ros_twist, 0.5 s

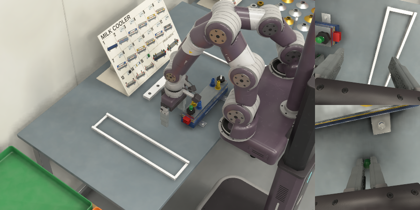R 413 52 17, 0 0 -100, 0 100 0, 15. L 300 239 166, 0 0 -100, 1 100 0, 94. Base. Camera -336 1187 1445, 41 -55 -73, -80 -60 0

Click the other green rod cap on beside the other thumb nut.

right_twist: {linear: {x: -0.014, y: -0.023, z: 0.067}, angular: {x: 0.00, y: 0.00, z: 0.00}}
right_gripper: {position: 0.007}
left_twist: {linear: {x: 0.000, y: 0.000, z: 0.000}, angular: {x: 0.00, y: 0.00, z: 0.00}}
left_gripper: {position: 0.094}
cmd_vel: {linear: {x: 0.000, y: 0.000}, angular: {z: 0.000}}
